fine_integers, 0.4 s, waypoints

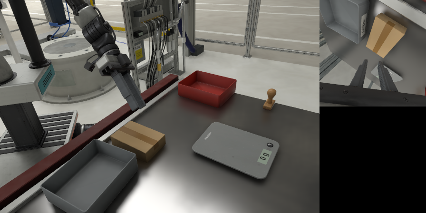R 290 524 141, 62 35 -70, -76 51 -41, 32. Camera 896 529 512, -84 9 -54, 15 99 -7
28953,52380,14145,-12631,19815,-524,3201

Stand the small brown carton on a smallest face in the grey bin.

29981,50412,10783,-10082,21459,2529,11116
